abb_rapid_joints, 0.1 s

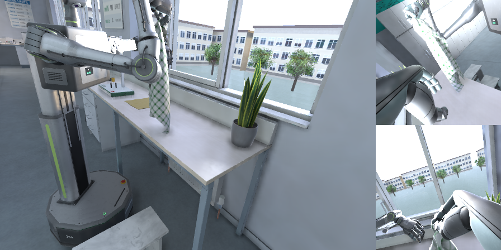R joints 78 15 119 71 -100 80, 495 54 1494, -25 78 -57, 89 42 19, 0, tips 17 50 146, 26 57 149, 2 57 149, -15 58 145, -33 59 130. L joints 15 92 125 125 -56 -33, 455 356 1221, 9 -22 -97, -38 89 -24, 46, tips 18 -24 148, 25 -88 149, 5 -87 149, -15 -89 145, -33 -90 130. Torso joints 797. Camera 738 -1000 1380, -4 91 -41, 99 8 9
T_ROB_R: MoveAbsJ [78.2,15.4,119.2,70.6,-99.9,80.3], vmax, fine, tool0;
T_ROB_R: g_MoveTo 0.0;
T_ROB_R: Set_thumb [16.7,50.3,146.1];
T_ROB_R: Set_index [25.6,56.7,148.5];
T_ROB_R: Set_middle [2.3,57.2,149.4];
T_ROB_R: Set_ring [-14.7,57.5,145.0];
T_ROB_R: Set_little [-32.8,59.5,130.3];
T_ROB_L: MoveAbsJ [15.5,91.6,124.6,125.1,-56.1,-32.6], vmax, fine, tool0;
T_ROB_L: g_MoveTo 46.0;
T_ROB_L: Set_thumb [17.9,-23.7,147.9];
T_ROB_L: Set_index [24.9,-87.5,149.3];
T_ROB_L: Set_middle [4.9,-87.4,149.0];
T_ROB_L: Set_ring [-14.8,-88.7,144.7];
T_ROB_L: Set_little [-33.0,-90.4,130.3];
Set_torso [797.3];

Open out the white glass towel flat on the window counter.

T_ROB_R: MoveAbsJ [78.5,6.9,117.5,62.8,-102.1,79.1], vmax, fine, tool0;
T_ROB_R: Set_thumb [23.0,83.4,128.0];
T_ROB_R: Set_index [22.2,35.8,138.0];
T_ROB_R: Set_middle [5.6,45.5,142.8];
T_ROB_R: Set_ring [-14.7,57.8,145.0];
T_ROB_R: Set_little [-32.5,59.9,129.9];
T_ROB_L: MoveAbsJ [11.5,96.6,124.6,132.8,-52.0,-40.8], vmax, fine, tool0;
T_ROB_L: g_MoveTo 45.7;
T_ROB_L: Set_thumb [18.2,-23.9,148.3];
T_ROB_L: Set_index [24.8,-87.1,149.9];
T_ROB_L: Set_ring [-14.8,-89.1,144.6];
T_ROB_L: Set_little [-32.9,-90.2,130.3];
